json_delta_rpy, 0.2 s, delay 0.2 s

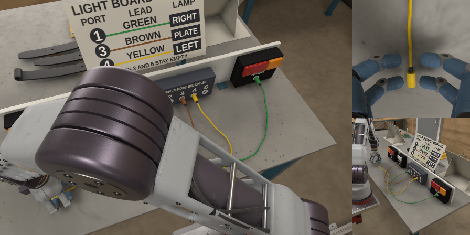R 597 497 18, 0 2 -100, -98 -19 0, 22, tips 18 -19 131, 18 19 130, -18 19 130, -18 -19 131. Base. Camera 332 238 739, 48 -19 -86, -33 -94 2

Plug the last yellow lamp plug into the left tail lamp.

{"arm": {"position": {"x": 0.3, "y": 0.1, "z": -6.9}}}
